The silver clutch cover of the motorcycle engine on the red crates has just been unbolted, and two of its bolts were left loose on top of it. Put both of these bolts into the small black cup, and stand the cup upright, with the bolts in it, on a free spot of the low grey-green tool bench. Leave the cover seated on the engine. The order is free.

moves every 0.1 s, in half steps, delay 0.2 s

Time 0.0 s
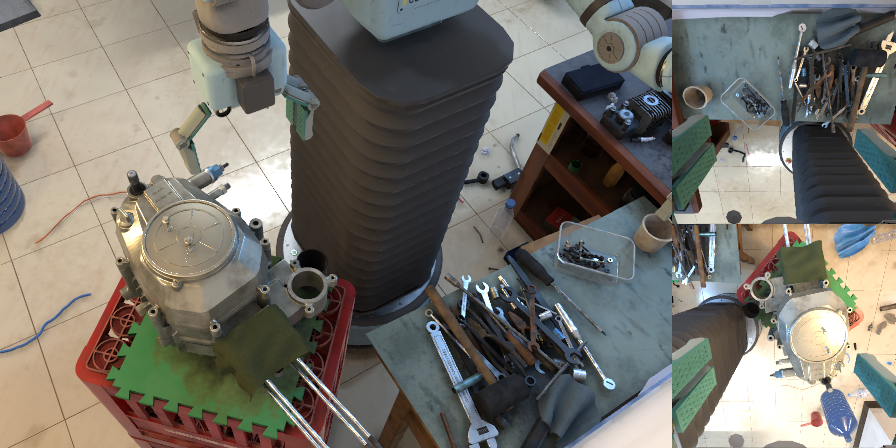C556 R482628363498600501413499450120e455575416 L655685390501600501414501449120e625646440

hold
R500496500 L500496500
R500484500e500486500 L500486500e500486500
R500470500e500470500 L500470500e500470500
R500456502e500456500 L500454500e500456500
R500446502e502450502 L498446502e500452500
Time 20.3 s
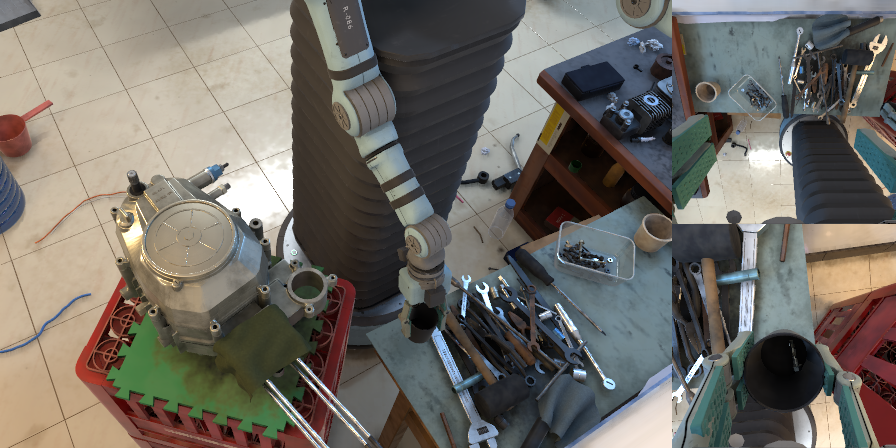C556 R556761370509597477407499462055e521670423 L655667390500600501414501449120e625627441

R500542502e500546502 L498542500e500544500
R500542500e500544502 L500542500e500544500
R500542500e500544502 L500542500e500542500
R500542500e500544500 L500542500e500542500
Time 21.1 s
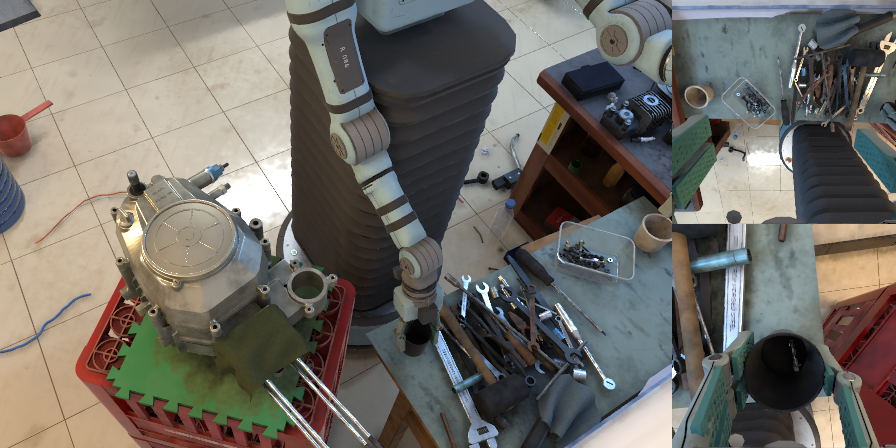C556 R556779370509597478407499462055e521688423 L655684389501600501414501449120e625644440

R500522500e494542511 L500522500e502530498
Re498524509
hold
hold
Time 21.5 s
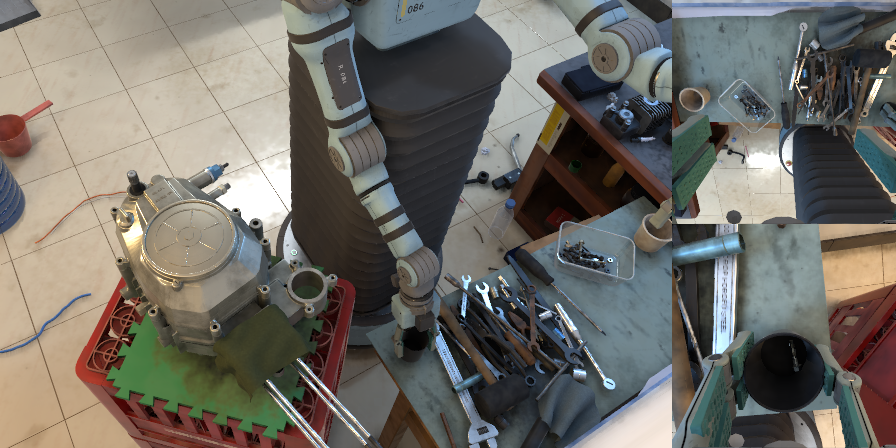C556 R556786370509597478407500462055e520698424 L655691390501600500414501449120e625652440

hold
hold
R498508502
R498514502
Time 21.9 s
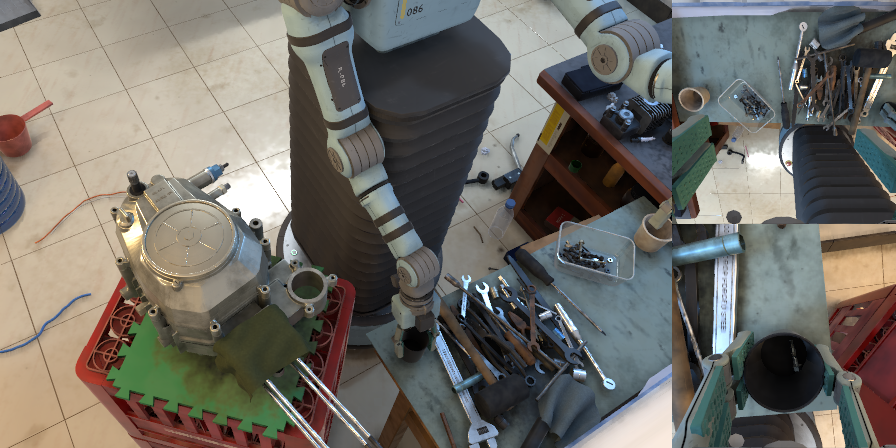C556 R556786370509597477407500462055e520698425 L655691390501600501414501449120e625652440

R500514502
R500512500
R500512500
R500510500
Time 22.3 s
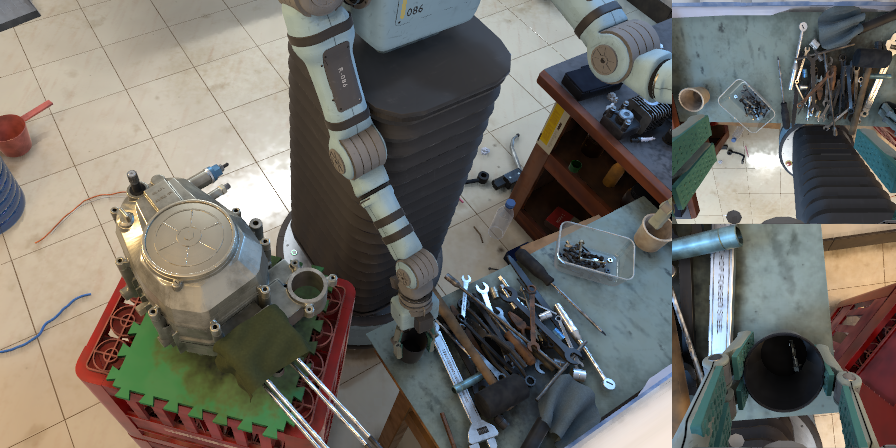C556 R556788370509597477407499462055e521698423 L655691389501600501414501449120e625652440

hold
hold
R500504500
hold
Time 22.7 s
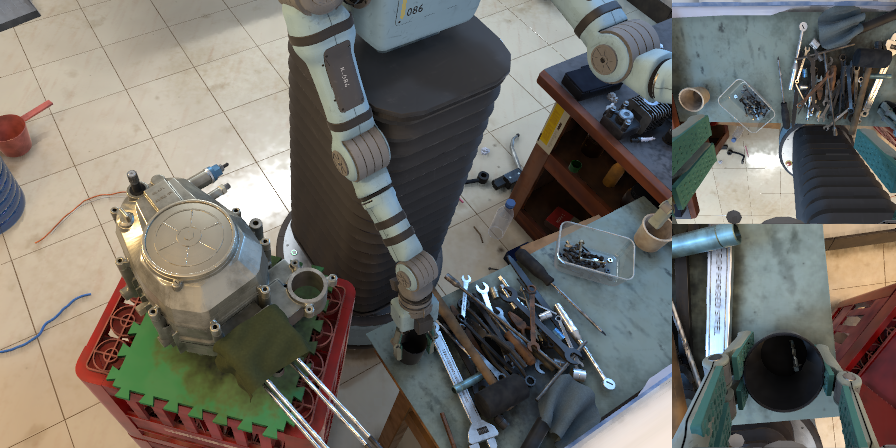C556 R556790370508597477407499463055e522696421 L655691390501600500414501449120e625652440

hold
R500504500500498500526
hold
R500502500
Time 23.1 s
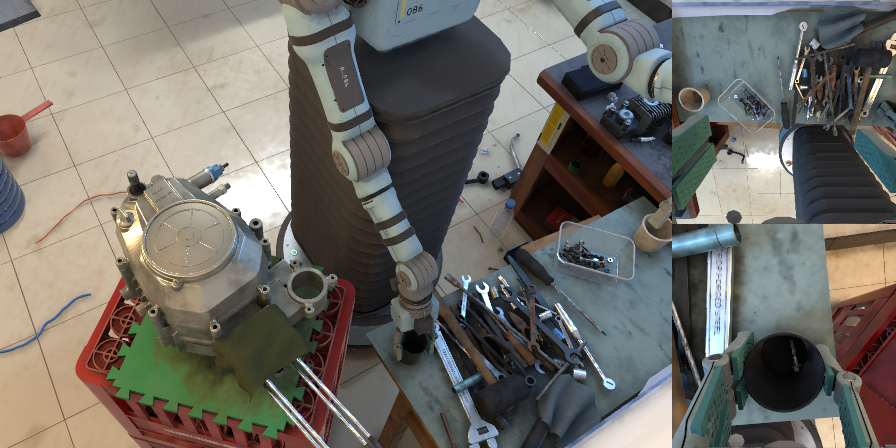C556 R556790370508597477407499462055e522696420 L655691390501600500414501449120e625652440

hold
hold
hold
R500494500e500496500 L498496500
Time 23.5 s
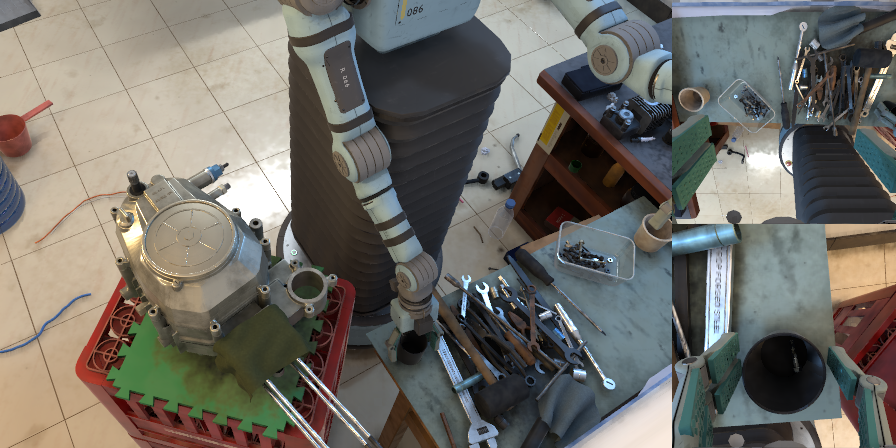C556 R556790370508597477408499462081e522696420 L655691389501600501414501449120e625652440

R500482500e500482500 L500482500e500484500
R500464500e500466502 L500464500e500466500
R498450502e497458505 L500452500e500454500
R498446502e497454507 L498448502e500450500
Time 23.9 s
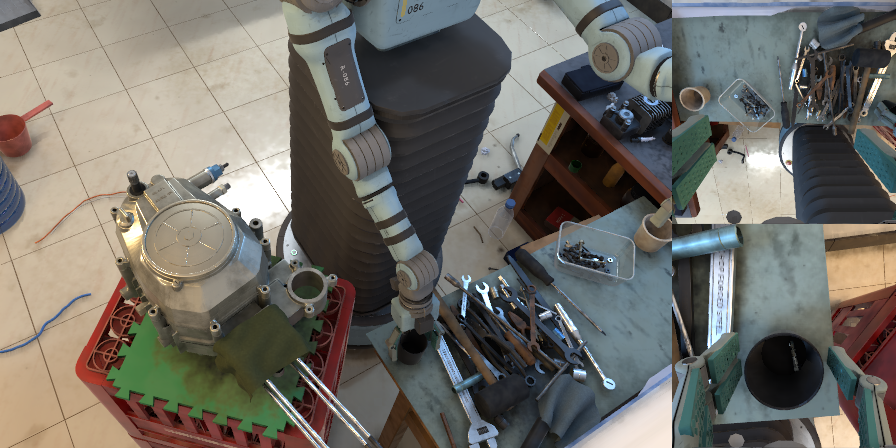C556 R556788370509597477408499462081e522695421 L655689389501600501414501449120e625651440

R498456502e502452498 L498456502e500456500
R500470500e506456489 L500470500e500466500
R500484500e504474491
Re502494498 L500498500
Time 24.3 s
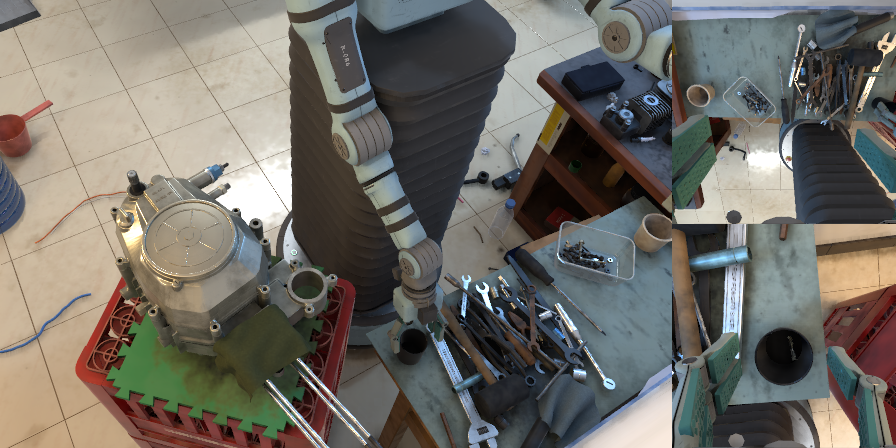C556 R556778370509597477408499462081e521686421 L655679390501600500414501449120e625642440

hold
hold
L500498500
R500498500
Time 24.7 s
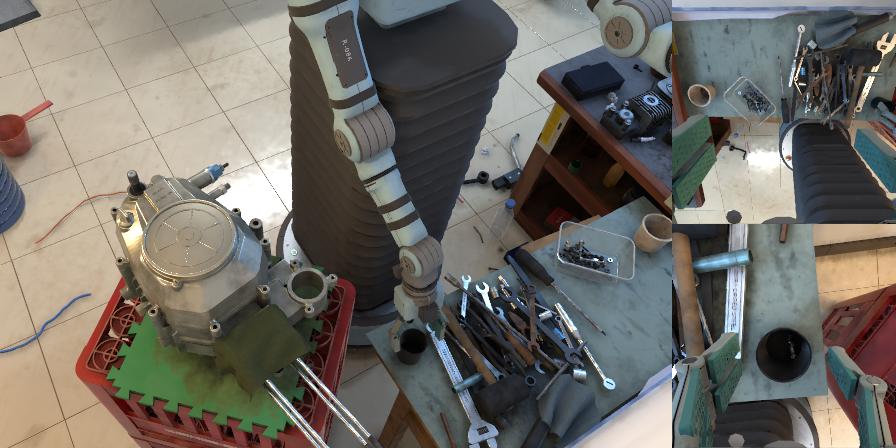C556 R556777370508597477408499462081e522683420 L655678390501600501414501449120e625639440

R500488500
R498476500
R494458503
R491444504500502500504
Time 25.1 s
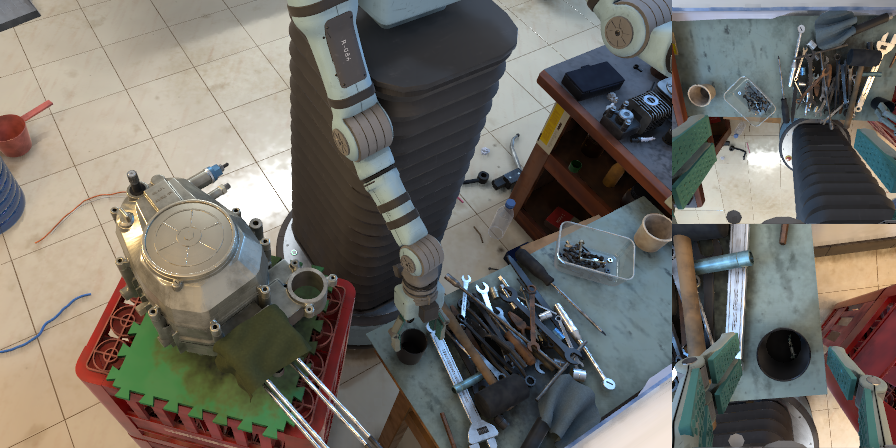C556 R556775370509597477408499462081e521683422 L655678390500600501414501449120e625639440

R487430507502502502500
R484424511502502502511
R475416519505502503500
R464412525505502503512
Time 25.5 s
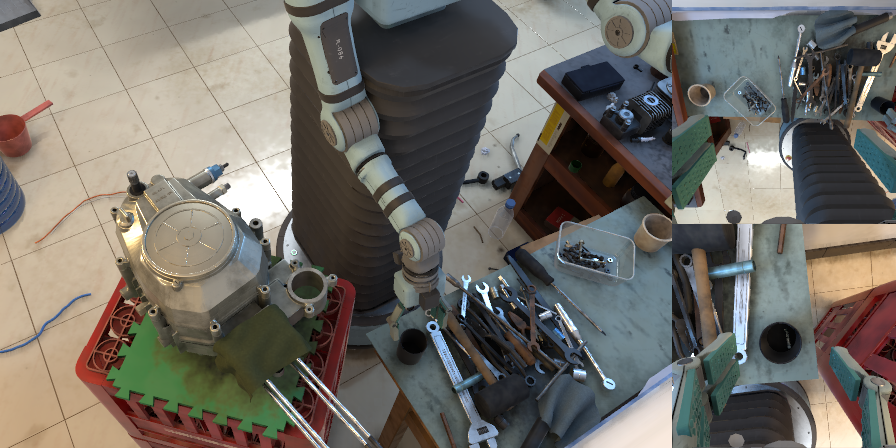C556 R554763371509597478407500462087e516688431 L655678390500600501414501449120e625639440

R450412534507504505500
R437418541509506504516
R423432545511506506500
R411450548512504508500
